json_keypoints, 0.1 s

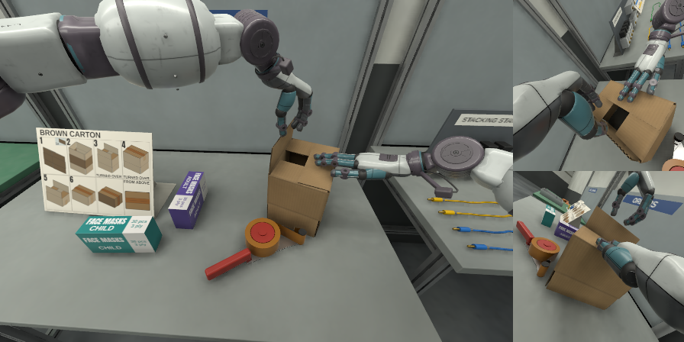R 692 -284 151, 19 30 -94, 49 80 35, 35, tips 72 128 91, 37 177 119, 6 190 126. L 771 -102 317, 1 -1 -100, -60 80 -1, 38, tips 22 -28 154, 30 -87 155, 6 -87 154. Base. Head 0 38. Camera 236 0 572, 79 0 -61, 0 -100 0
{"right": {"points": [668.5, -320.2, 263.0, 678.1, -306.4, 141.0, 704.9, -262.5, 160.5], "thumb": [72.1, 128.0, 91.4], "index": [37.4, 176.7, 119.4], "middle": [6.2, 190.0, 125.5]}, "left": {"points": [769.4, -100.6, 436.9, 753.1, -78.3, 316.5, 788.5, -124.8, 317.3], "thumb": [21.8, -28.1, 153.5], "index": [29.6, -86.6, 154.5], "middle": [6.2, -87.3, 154.1]}, "base": [0.0, 0.0, 0.000], "head": [-0.002, 0.663]}

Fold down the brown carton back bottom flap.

{"right": {"points": [670.2, -318.7, 260.5, 678.7, -305.7, 138.7, 704.6, -263.4, 156.4], "thumb": [72.1, 128.1, 91.5], "index": [38.3, 176.0, 121.2], "middle": [6.2, 185.8, 129.8]}, "left": {"points": [765.5, -94.7, 436.9, 751.7, -71.8, 316.5, 779.6, -121.6, 317.4], "thumb": [20.8, -28.1, 153.5], "index": [30.6, -86.6, 154.5], "middle": [5.2, -87.3, 154.1]}, "base": [-0.1, 0.1, 0.000], "head": [0.000, 0.663]}
